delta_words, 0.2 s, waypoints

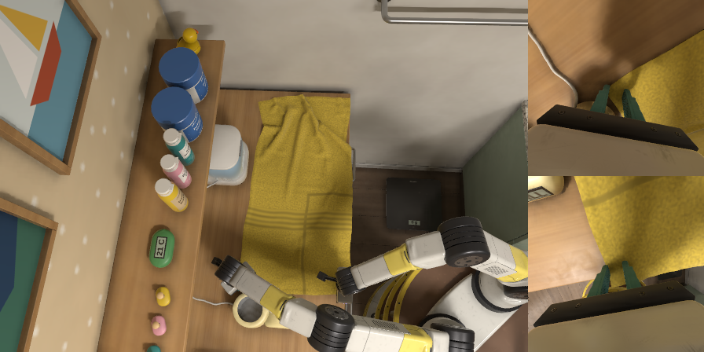R 131 1632 141, -4 100 0, 7 0 100, 29. L -205 1632 161, 4 100 -4, 75 0 66, 29. Camera 2526, -8 94 32, 100 8 0

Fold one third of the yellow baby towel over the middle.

R down 2 L down 3 tipaway 0 close 3
